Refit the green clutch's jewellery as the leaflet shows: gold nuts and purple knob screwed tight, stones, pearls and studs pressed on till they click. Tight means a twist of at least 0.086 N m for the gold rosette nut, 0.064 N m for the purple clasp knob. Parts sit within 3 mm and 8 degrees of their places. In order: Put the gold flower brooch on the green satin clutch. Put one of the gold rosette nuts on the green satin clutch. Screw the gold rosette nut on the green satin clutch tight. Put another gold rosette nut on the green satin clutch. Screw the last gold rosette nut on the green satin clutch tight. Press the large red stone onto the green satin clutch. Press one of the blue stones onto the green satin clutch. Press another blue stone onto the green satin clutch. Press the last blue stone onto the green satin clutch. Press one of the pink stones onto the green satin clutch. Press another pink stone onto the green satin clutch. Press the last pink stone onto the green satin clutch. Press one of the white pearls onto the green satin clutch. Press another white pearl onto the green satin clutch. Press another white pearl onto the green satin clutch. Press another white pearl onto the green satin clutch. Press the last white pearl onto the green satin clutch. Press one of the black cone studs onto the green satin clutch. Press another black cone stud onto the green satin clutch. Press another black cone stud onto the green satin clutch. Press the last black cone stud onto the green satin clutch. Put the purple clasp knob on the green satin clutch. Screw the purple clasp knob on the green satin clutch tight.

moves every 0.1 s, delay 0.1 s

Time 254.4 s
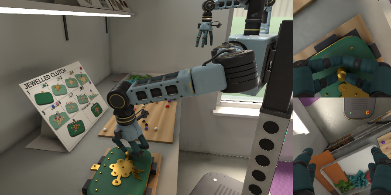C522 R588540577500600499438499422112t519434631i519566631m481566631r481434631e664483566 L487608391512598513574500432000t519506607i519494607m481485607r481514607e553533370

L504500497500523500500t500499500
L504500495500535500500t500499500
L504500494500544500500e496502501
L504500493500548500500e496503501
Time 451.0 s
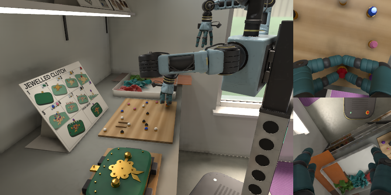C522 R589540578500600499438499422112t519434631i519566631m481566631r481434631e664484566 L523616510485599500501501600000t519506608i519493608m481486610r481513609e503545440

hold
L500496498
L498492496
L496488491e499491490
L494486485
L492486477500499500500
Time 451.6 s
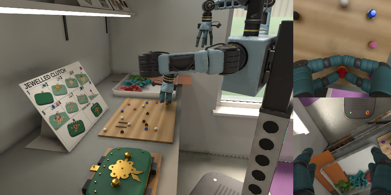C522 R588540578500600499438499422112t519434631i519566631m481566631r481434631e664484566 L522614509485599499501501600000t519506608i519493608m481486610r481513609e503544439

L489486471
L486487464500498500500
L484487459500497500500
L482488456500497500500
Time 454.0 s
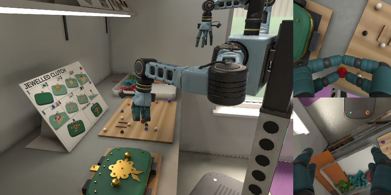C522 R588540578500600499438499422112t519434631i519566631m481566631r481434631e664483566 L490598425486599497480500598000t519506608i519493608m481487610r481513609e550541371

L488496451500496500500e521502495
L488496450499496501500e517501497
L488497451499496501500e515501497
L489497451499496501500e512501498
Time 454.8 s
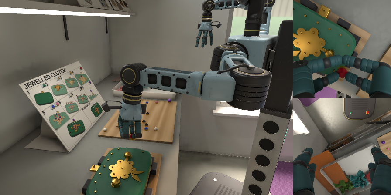C522 R588540577500600499438499422112t519434631i519566631m481566631r481434631e664484566 L482596393487599496471500596000t519506608i519493608m481487610r481513609e561542368

L489503453499496501500e499500500
L491507457e498501500
L493509463499497500500e496502501
L495513473
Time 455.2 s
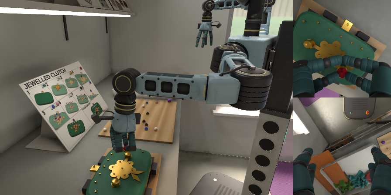C522 R588540577500600499438499422112t519434631i519566631m481566631r481434631e664484566 L478598377487599495468500595000t519506608i519493608m481487610r481513609e561542368

L497517482
L498517490
L500514496m500505497
L501508499500500501500
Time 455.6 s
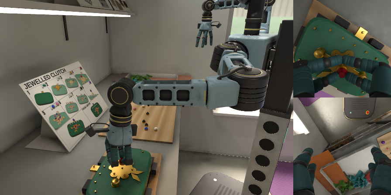C522 R588540577500600499438499422112t519434631i519566631m481566631r481434631e664483566 L477603370487599495466501594000t519506608i519493608m481487610r481513609e560543368

hold
hold
hold
hold
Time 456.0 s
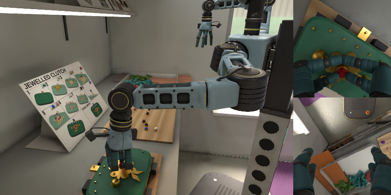C522 R588540577500600499438499422112t519434631i519566631m481566631r481434631e664483566 L477605369487599495466500594000t519506608i519493608m481487610r481513609e560543368

hold
L501499501
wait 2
L500499502
L499499503
L499500503
hold
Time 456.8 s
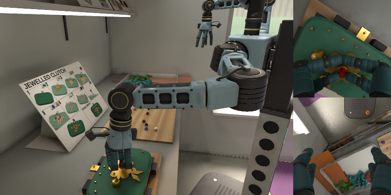C522 R588540577500600499438499422112t519434631i519566631m481566631r481434631e664483566 L476605370487599495466500594000t519506608i519493608m481487610r481513609e560543369

hold
L501500500
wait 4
L501500500
L501501500
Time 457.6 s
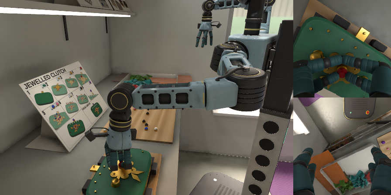C522 R588540577500600499438499422112t519434631i519566631m481566631r481434631e664483566 L476606370487599495466500594000t519506608i519493608m481487610r481513609e559543369

L501502500
L501502500
L501502500
hold
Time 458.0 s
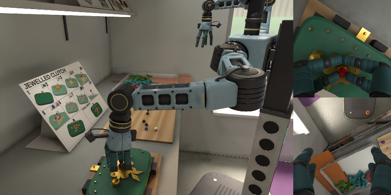C522 R588540577500600499438499422112t519434631i519566631m481566631r481434631e664483566 L476606370487599495466500594000t519506608i519493608m481487610r481513609e559543369

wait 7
L501500500
L502501500
hold
L502502501
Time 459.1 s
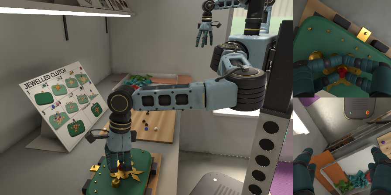C522 R588540577500600499438499422112t519434631i519566631m481566631r481434631e664483566 L476607370487599495466500594000t519506608i519493608m481487610r481513609e559543369

hold
hold
hold
hold
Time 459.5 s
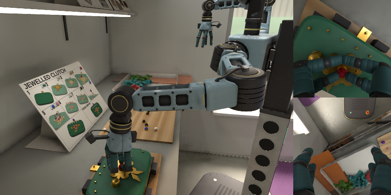C522 R588540577500600499438499422112t519434631i519566631m481566631r481434631e664483566 L476607370487599495466500594000t519506608i519493608m481486609r481513609e559543369

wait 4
L501501501
L500502501t500497498i500505497m500508495r500493496
Lt500495496i500508494m500511493r500490493
L500503500
L500504500
Lt500496497
hold
hold
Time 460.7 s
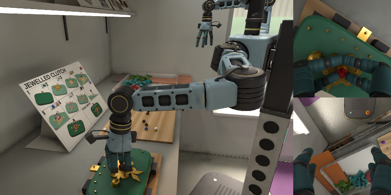C522 R589540578499600499438499422112t519434631i519566631m481566631r481434631e664483566 L476608370487599495466500594000t519505607i519494608m481486609r481513609e559543369

hold
Lm500511493
hold
hold
hold
hold
hold
hold
hold
hold
L500504500
L500505500
L500506500r500490494
hold
L500506500
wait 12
L500505499i500506496r500491495
L501503499t500497498i500505496m500509495r500492496
L501501500i500504497m500508496r500493496
L501499500t500498499m500508497r500494497
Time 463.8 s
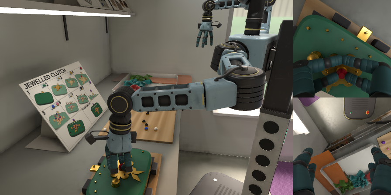C522 R589540578499600499438499422112t519434631i519566631m481566631r481434631e664483566 L476608370487599495467500594000t519505608i519494608m481486608r481513608e558543369

L501497500i500503498m500507497
L501495500
L500495500t500499499r500495497
L500495500i500503498m500506497
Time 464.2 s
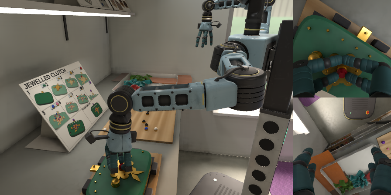C522 R588540577500600499438499422112t519434631i519566631m481566631r481434631e664483566 L476607370487599495466500594000t519506608i519494608m481486609r481513609e559543369

hold
Lr500497498
Lt500498499m500502499r500498500
L501499501
hold
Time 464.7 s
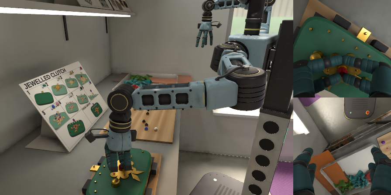C522 R588540577500600499438499422112t519434631i519566631m481566631r481434631e664483566 L476606370487599495466500594000t519506608i519494608m481491607r481508606e559542369

hold
hold
Lm500501500
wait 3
L501501500t500497498i500505497m500502499r500498499
L501502500t500495497i500507495m500504497r500496497
L501504500i500508495m500504497r500496497
L501506500t500495497m500504498r500496498
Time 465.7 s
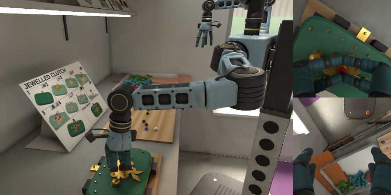C522 R588540577500600499438499422112t519434631i519566631m481566631r481434631e664483566 L476606370487599495466500594000t519505608i519494608m481494605r481506605e559542369

L500507500t500494496i500509494m500504498r500496498
L500508500m500504498r500496498
L500510500i500510493m500505499r500495499
L501512499t500494495i500510492m500505499r500495499e501505500
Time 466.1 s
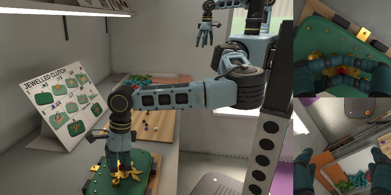C522 R589540578499600499438499422112t519434631i519566631m481566631r481434631e664483566 L476607370487599495466500594000t519505608i519494608m481495603r481505603e558542369

L501512499t500493495i500511492m500505499
L501513499i500511491r500495499
Lm500506500r500495500
Lt500492494i500512490m500506500
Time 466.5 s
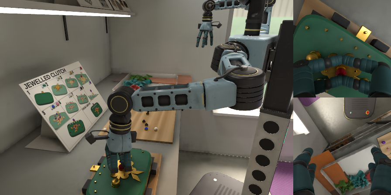C522 R589540578499600499438499422112t519434631i519566631m481566631r481434631e664483566 L476608371487599495467500594000t519505608i519495608m481495601r481505601e558543369

L500511498r500494501
Li500513489m500507500r500494500
Lt500491494r500493500
Lt500491493i500514488m500508499r500493499
Li500514487r500492499
Lt500491492
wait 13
L500504497t500492494i500513489m500507500r500494500
L500497497t500494495i500510492m500504502r500496502
L500490497t500495496i500509493m500503503r500498503
L500486497t500496498i500507495m500501503r500499503
